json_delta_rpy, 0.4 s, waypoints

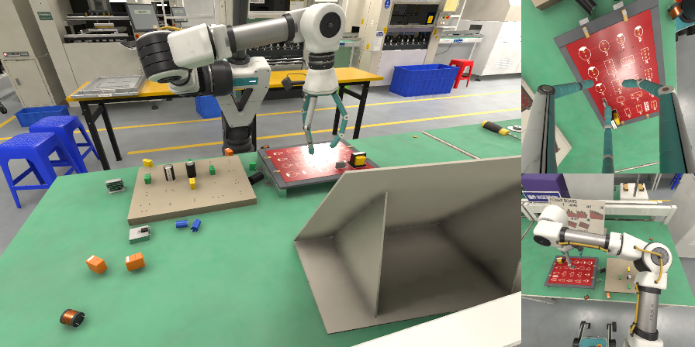R 603 96 84, 1 8 -100, -61 79 6, 63, tips 0 -39 200, 33 19 199, -33 19 200. Base. Camera 1186 -255 398, -81 26 -53, 30 95 0

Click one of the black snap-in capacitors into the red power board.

{"arm": {"position": {"x": -20.7, "y": -75.9, "z": -3.0}, "rotation": {"roll": -3.0, "pitch": -1.3, "yaw": 37.5}, "grip": 0.37, "thumb": {"thumb_x": 0.0, "thumb_y": 0.1, "thumb_z": 0.0}, "index": {"index_x": 0.0, "index_y": 0.1, "index_z": -0.1}, "middle": {"middle_x": -0.2, "middle_y": 0.2, "middle_z": 0.0}}, "base": {"forward": 0.1, "left": 0.1, "turn_left": 0.0}}
